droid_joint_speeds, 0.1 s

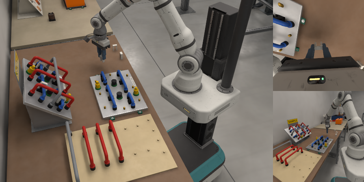R joints 59 26 105 0 48 -65, 322 -442 70, 0 -1 -100, 10 -99 1, 27. Torso joints 453. Base. Camera 1025 783 978, -47 -60 -64, -79 62 0

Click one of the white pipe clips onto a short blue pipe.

[-0.38, -0.35, 0.48, -0.06, -0.06, -0.31, 0.99, 0.000, 0.000, 0.000, 0.00]
